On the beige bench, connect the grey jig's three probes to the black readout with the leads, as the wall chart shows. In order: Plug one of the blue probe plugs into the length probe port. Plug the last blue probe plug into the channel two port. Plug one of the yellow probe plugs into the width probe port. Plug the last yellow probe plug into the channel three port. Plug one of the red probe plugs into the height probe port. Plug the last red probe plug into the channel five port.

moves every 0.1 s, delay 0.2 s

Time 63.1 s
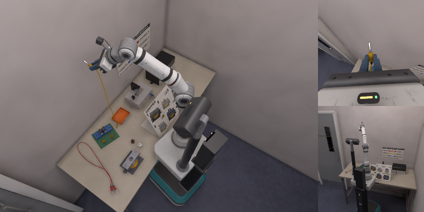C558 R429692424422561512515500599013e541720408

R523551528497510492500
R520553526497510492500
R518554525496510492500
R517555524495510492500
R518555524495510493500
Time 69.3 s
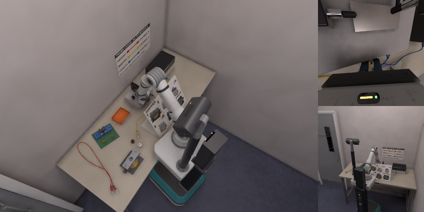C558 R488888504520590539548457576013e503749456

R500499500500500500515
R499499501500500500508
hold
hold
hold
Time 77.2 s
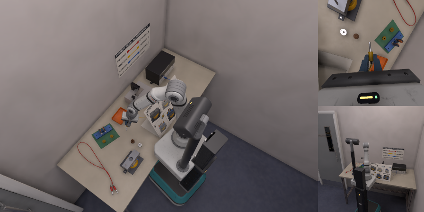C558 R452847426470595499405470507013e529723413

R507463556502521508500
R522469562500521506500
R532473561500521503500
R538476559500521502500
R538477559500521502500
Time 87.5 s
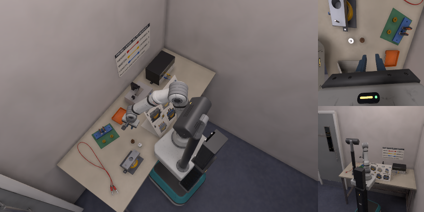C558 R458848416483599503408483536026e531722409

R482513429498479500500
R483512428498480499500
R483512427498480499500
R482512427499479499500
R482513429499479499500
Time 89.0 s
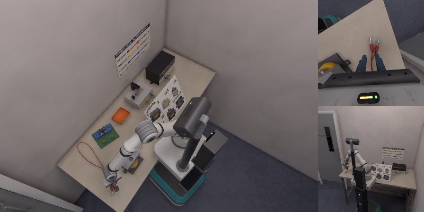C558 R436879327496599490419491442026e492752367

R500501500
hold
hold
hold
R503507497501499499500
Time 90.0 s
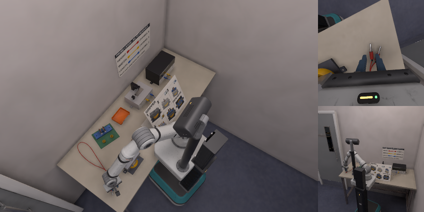C558 R439890322502600494423498437026e488761360

R498511504
R496504506
R495501508
R494500508
R495500507
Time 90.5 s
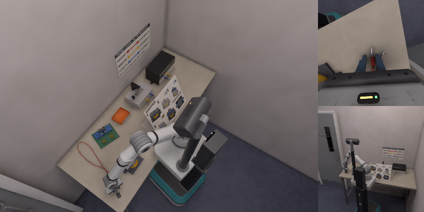C558 R439896323503600495423499436026e485765359

R497501505
hold
R499500501
hold
R500500500500500500474
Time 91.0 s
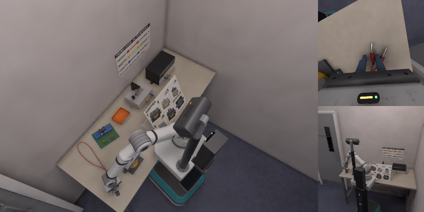C558 R437896326503600495423499436026e484765361

hold
hold
hold
hold
hold
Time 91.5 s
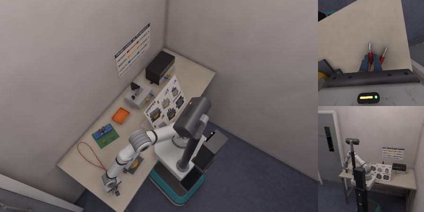C558 R437896326503600495423499436013e484765361

R500496500
R500490500
R500480500
R499469500
R499466500
R500473501
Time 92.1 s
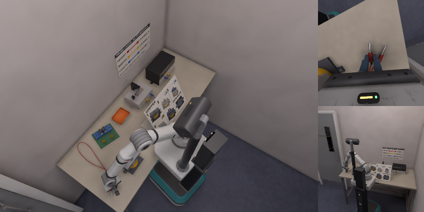C558 R437891325503600495423499436013e485762361

R501485501
R500494500
hold
hold
hold
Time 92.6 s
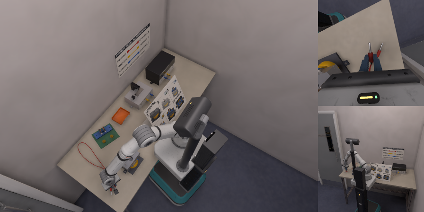C558 R437881326503600495423499436013e490756364

R499492501499501500500
R497482503498503501500
R495463505495506502500
R493448507493509503500
R489435508492511504500
R488430508492512504500
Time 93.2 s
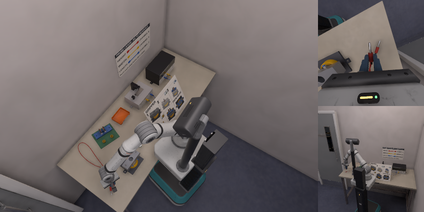C558 R435871327501599490420494441013e492752367

R488428507492512504500
R489427508492511505500
R488426509492511506500
R487425510492512506500
R487425509493512506500
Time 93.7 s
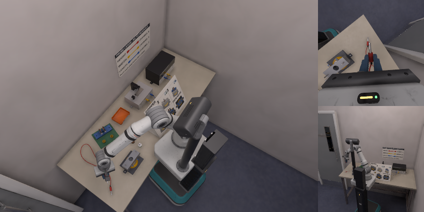C558 R429835331489597477411480460013e506736381

R487425509493511507500
R488426510494510507500
R488427511494511507500
R487428512494511508500
R485428511494511508500
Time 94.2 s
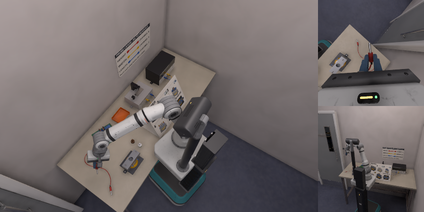C558 R422797336473591468408466481013e520727391

R486427510495510509500
R487427509495510509500
R488426510496510509500
R489425512496510509500
R489427518497512509500
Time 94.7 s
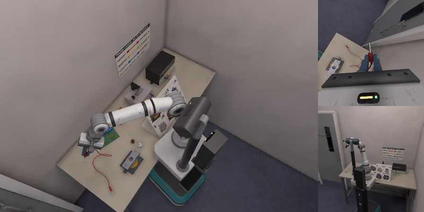C558 R415760341454582466412452502013e527724395

R492434526498514508500
R501454539499516505500
R511478550499518502500
R521507557499518499500
R527527559500517496500
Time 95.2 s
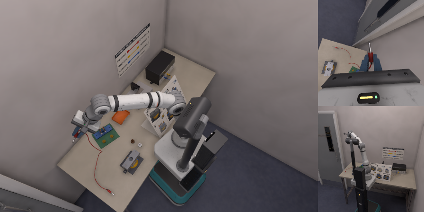C558 R412729355438575476422443524013e527724397

R529541558500516493500
R529545557500515492500
R529545556499514492500
R530542555499514492500
R529542555499514492500
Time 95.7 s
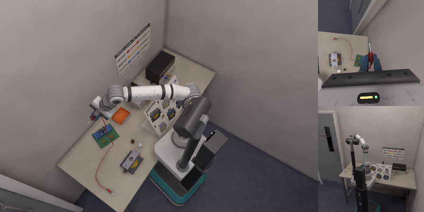C558 R425745385440580493427449547013e547720405

R528543556499514492500
R528545555498515492500
R530546553497515492500
R529548550497514492500
R528549548497514491500
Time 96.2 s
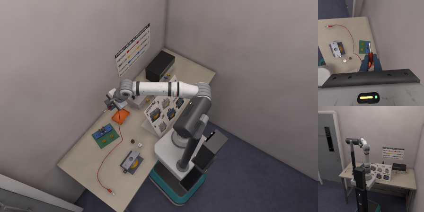C558 R439767413450587503436461566013e560720406

R528551548496514491500
R528552548495514491500
R529552548494513491500
R529551548494513490500
R528552547494513490500
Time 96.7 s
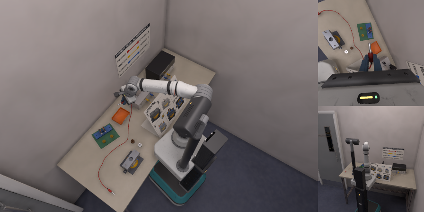C558 R454793438465593507449475582013e561720404

R528553545493513491500
R529553544493513492500
R529552544493513492500
R529552544492513492500
R528552545491512492500
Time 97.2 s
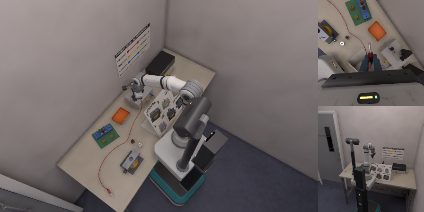C558 R468819461480598501467493594013e548720411

R527553544491512492500
R526554542489511492500
R521557532484509491500
R516558521478508491500
R509558507474507493500
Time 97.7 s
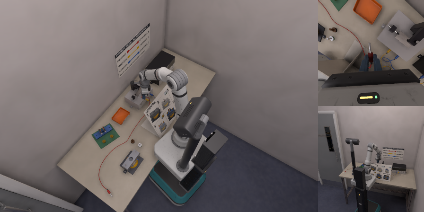C558 R482846483493599486488513598013e532726433

R505556497474509495500
R503552493482519499500
R501547494492531502500
R500539496500536503500
R499533499503534503500
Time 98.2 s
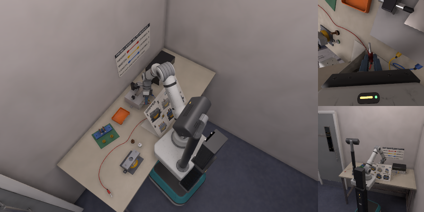C558 R485875484494587451512550586013e518747465

R499523502503525502500
R499514502502516501500
R500505501501508501500
hold
hold
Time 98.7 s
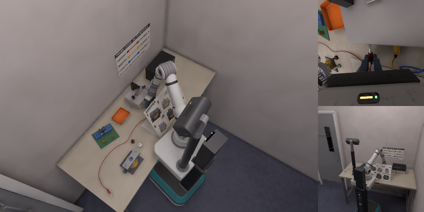C558 R485888484470587461547549573013e521752473

R500500500
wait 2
R497500502
R495500504
R492500506
R490500507
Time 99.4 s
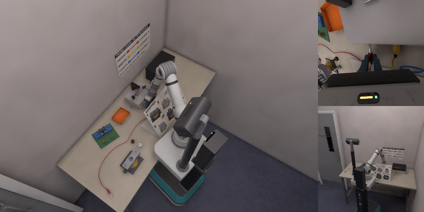C558 R485888485469587462547549573013e521752473

R488500508
R487500509
R486500510500501500500
R487500509
R489500508
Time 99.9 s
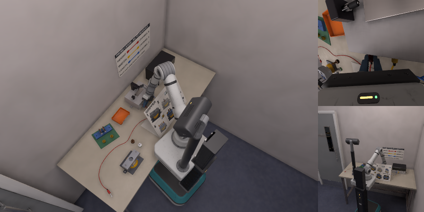C558 R480888488470587461547549573013e518754473

hold
hold
R495500504
R498500502
R500500500
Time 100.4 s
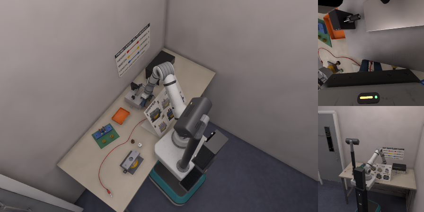C558 R478888489470587461547549573013e517755474

R501500499
hold
R502499499
hold
hold
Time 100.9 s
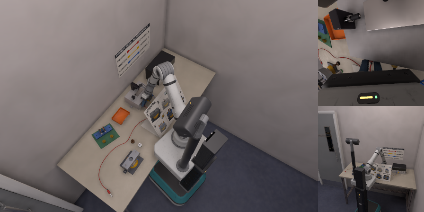C558 R478888489469587462548549573013e518755473

R501499499500500500515
R500499500500500500508
hold
hold
hold
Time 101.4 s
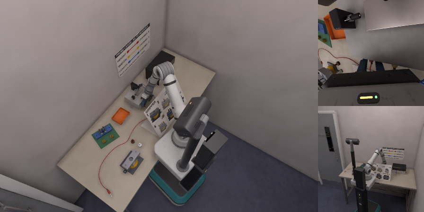C558 R478888489469587462548549573025e518754473

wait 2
R503493503
R506485505500498499505
R508475502499491499500
R508468497499481499500
R506463493499470499500
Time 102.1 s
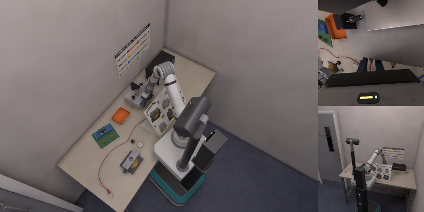C558 R479884490470587461546549574025e520752471

R504461491500463499500
R503460492505466499500
R504458493512474499500
R504455492521483502500
R501455488526489504500
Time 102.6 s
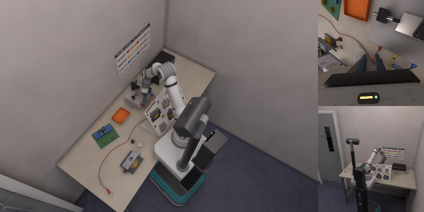C558 R482867487492588454508547588026e519745463

R493465473524487506500
R483478458518482505500
R475489445513478504500
R471494439510476503500
R470496437508476504500
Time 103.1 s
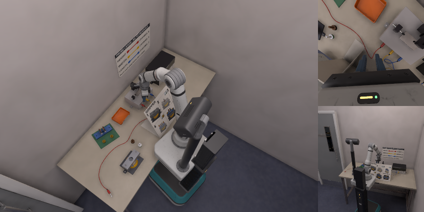C558 R478848474494599490475508597026e530725429

R470497438507476504500
R471499438506476505500
R471500437506476507500
R472501437505476508500
R472502436503475508500
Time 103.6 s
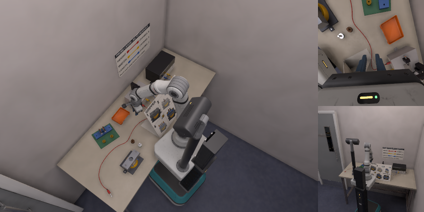C558 R465846445489599500441493580026e532723417

R472503434501474507500
R472505431500474506500
R472508430499475505500
R471510431497475504500
R471510431495475503500
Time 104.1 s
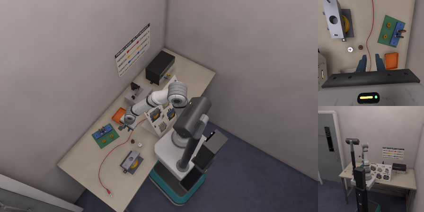C558 R452847412477597499414480547026e530723408

R472510431494475501500
R474511430494475499500
R474513431494475498500
R474514431494475497500
R474515432494475496500
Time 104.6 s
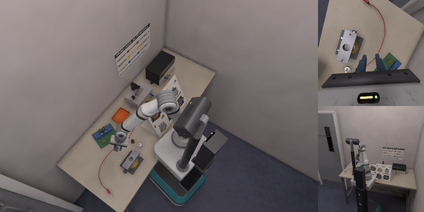C558 R439852376478596483403478507026e515728399

R476519435495475495500
R478525440495476494500
R481531447496477494500
R483536455496479495500
R486539462497481496500
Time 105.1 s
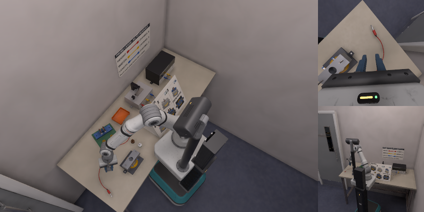C558 R429861343496595470407485466026e495742385

R489538468497483496500
R492531476498487497500
R495521485499491498500
R498510493
hold
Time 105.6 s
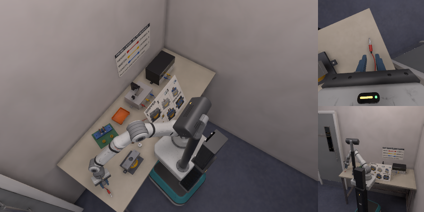C558 R423878324513594468422490439026e479763372

hold
hold
hold
R502508499
R505516497
R508525495
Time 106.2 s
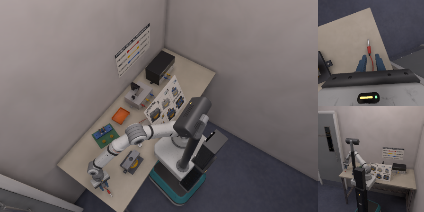C558 R422881322515593468424490436026e478766371

R507528494
R506526494
R504519495
R502510497
R501504499
